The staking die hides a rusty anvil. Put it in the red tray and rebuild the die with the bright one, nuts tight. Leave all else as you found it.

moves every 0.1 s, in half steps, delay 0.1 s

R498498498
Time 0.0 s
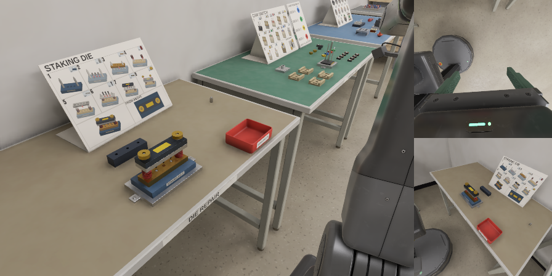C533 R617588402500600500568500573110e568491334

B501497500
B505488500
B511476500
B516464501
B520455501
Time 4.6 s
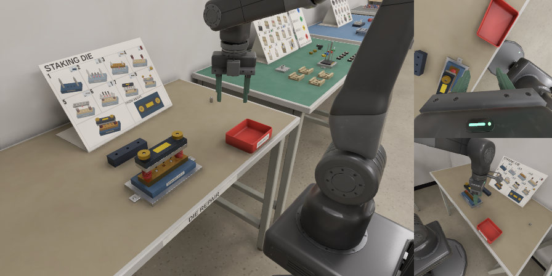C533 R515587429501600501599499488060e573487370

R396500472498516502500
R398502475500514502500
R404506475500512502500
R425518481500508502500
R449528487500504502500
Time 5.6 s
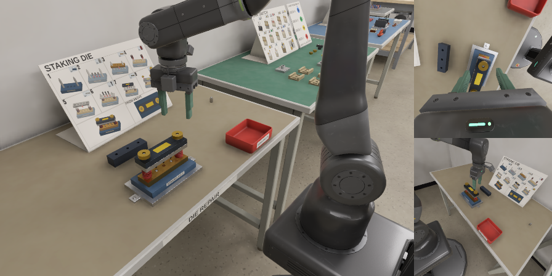C533 R480593420500600500596500471060e549491377

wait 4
R502498500
hold
hold
R502510498500502500486
R502524496
R501540492
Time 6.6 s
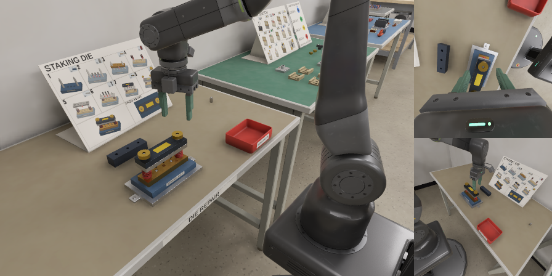C533 R480595420500600500596500471060e549491377

R499552490
R501552494
R500544496
R502530498
R502516498
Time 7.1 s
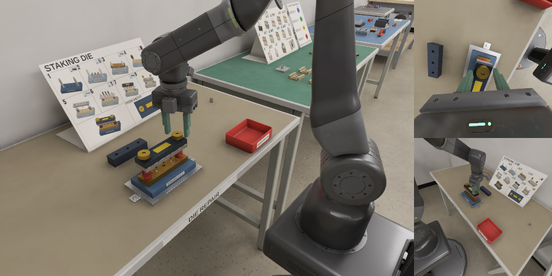C533 R480608418500600500596500471046e543493379

R502506500
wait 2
R502498500500500500460
R502498500500500500460
R502500500500500500460
hold
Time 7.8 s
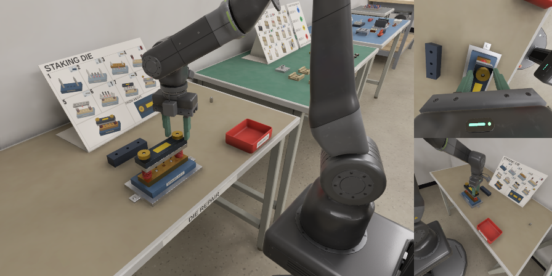C533 R480610418500600500596500471046e541494379

R502498498
R502498498500500500471
hold
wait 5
R502498498500456500500
R502498498500410500500
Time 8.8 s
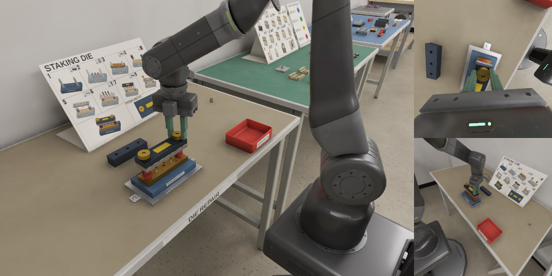C533 R480610418500600500597500475029e541494379

R502498498500394500500
R502498498498394500500
R502498498498394500500
R502498498500394500500
R502498498500396500500
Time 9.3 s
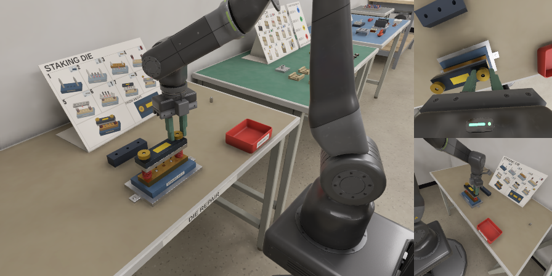C533 R479610418500600500573500568029e541494379

R504498498498396500500
R504498498498396500500
R504498498500394500500
R504498498500394500500
R504498500498396500500
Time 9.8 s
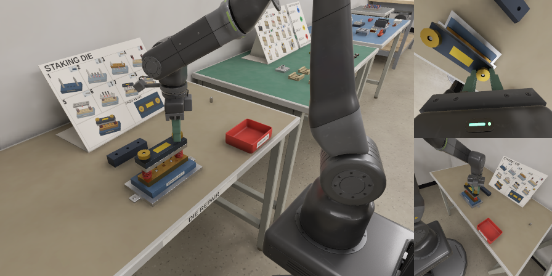C533 R479610418500600500482500598029e541494379

R504498500498396500500
R504498500500396500500
R504498500500396500500
R504498500498394500500
R502498500500394500500
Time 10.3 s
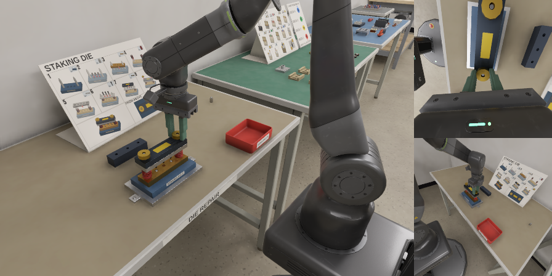C533 R479610418500600500407500537029e541494379

R502498500500396500500
R502498500500396500500
R502498500500396500500
R502498500500396500500
R502498500500402500510
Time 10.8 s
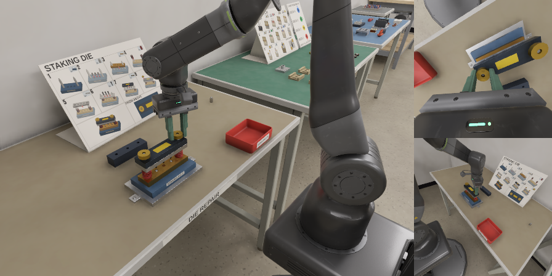C533 R480610418500600500419500442029e541494379

R502498500500438500500
hold
hold
R502498500500508500500
R502498500500544500500
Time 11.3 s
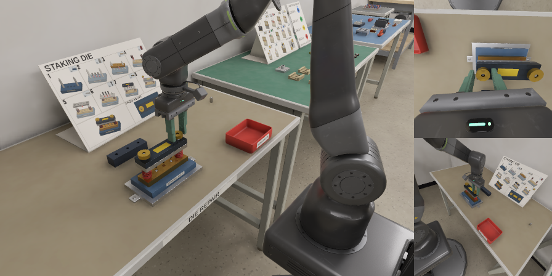C533 R480609418500600500445500417039e541494379

R502500500500582500500
R502500500500598500500
R502500498500602500500
R502498498500602500500
R502498500500602500500
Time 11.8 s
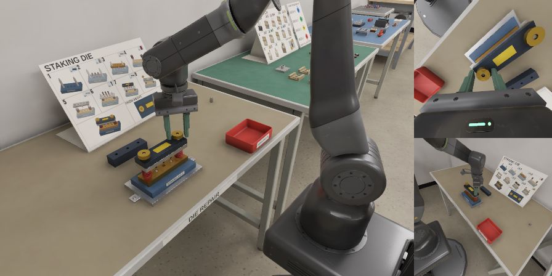C533 R480610418500600500402500482039e541494379

R502498500500602500500
R500500500500602498500
R500500498500602498500
R502500498500602500500
R502498500500602500500
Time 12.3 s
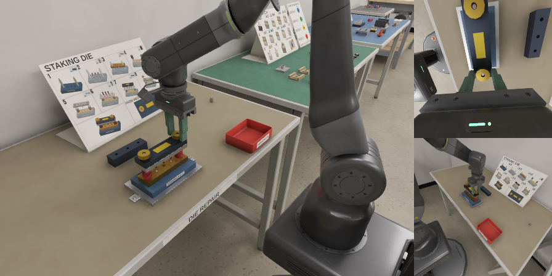C533 R479610418500600500431501572039e541494380

R502498500500602500500
R502498500502602500500
R502498500502602500500
R502500498500602500500
R502500500500602500500
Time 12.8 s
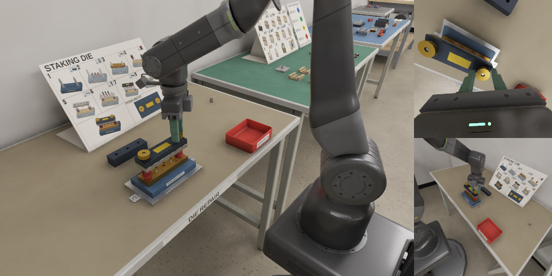C533 R480609418500600500522500598039e541494379

R502498500500602500500
R502498500500602500500
R502500500500602500500
R502500500500602500500
R502498498500602500500
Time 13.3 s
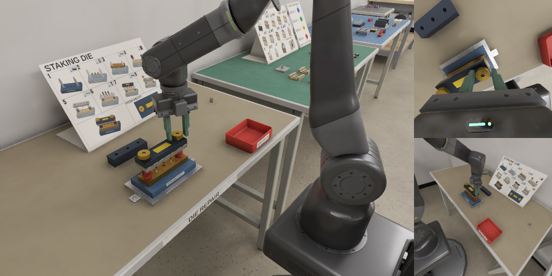C533 R480610418501600500593500536039e541494379

R502498498500602500500
R500498500500602500500
R500500500502602500500
R502500500502602500500
R502498498500602500500
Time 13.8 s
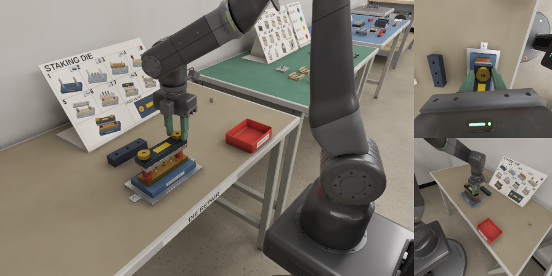C533 R479610418501600500582499443039e541494379

R502498500500602500500
R502500500502594500500
R502500500502558500500
R502498498500520502500
hold
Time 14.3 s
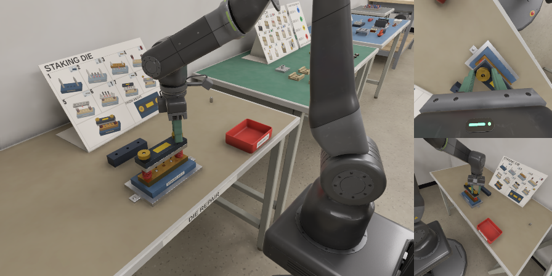C533 R480610418501600500521500402039e541494379

R502498500500500500461
hold
hold
hold
hold
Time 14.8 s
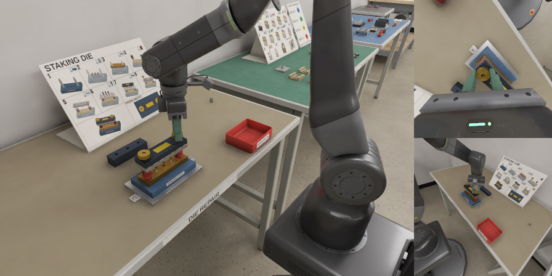C533 R480609418500600500520500402029e541494379

hold
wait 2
R502500500500456500500
R502500500500412500500
R502500500500398500500
R502500498500398500500
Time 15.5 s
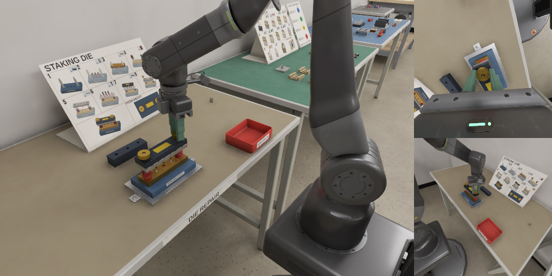C533 R480609418500600500559500419029e541494379

R502500498500398500500
R502500498498398500500
R502500498498398500500
R502500498500398500500
R502500498498398500500
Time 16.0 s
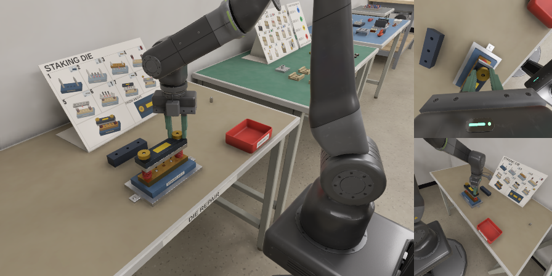C533 R479609418500600500600500505029e541494379

R502500498498398500500
R502500498500398500500
R502500498500398500500
R502500498498398500500
R502500498498398500500
